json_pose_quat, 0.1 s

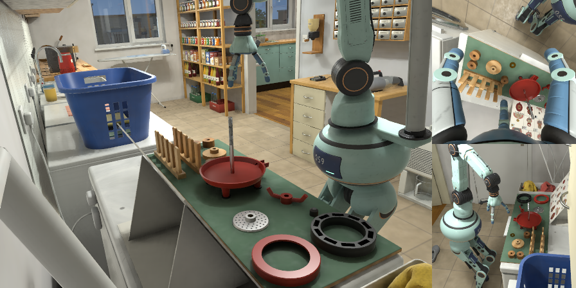R 300 -172 276, 0 0 -100, 0 100 0, 142, tips 0 -82 147, 71 41 147, -71 41 147. Base. Camera 828 896 473, -33 -88 -34, -93 37 -6
{"arm": {"position": [0.300, -0.172, 0.276], "rotation": [0.000, 0.000, -1.000, 0.000], "gripper": 0.142, "thumb": [0.000, -0.082, 0.147], "index": [0.071, 0.041, 0.147], "middle": [-0.071, 0.041, 0.147]}, "base": [0.000, 0.000, 0.000]}

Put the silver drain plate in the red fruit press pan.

{"arm": {"position": [0.299, -0.173, 0.277]}, "base": [0.018, 0.015, 0.000]}
